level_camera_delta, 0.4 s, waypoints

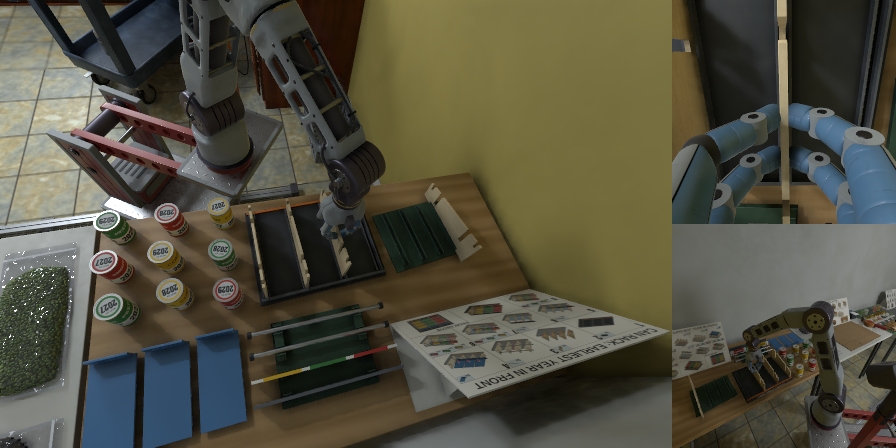R 82 661 334, -2 100 5, 96 0 28, 0, tips 19 -7 146, 18 8 146, -18 8 145, -18 -7 145. Base. Camera 1561, 11 88 46, 99 -12 0

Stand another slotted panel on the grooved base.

R504509490t500526484i500463474m500465476r500536475 B500500501
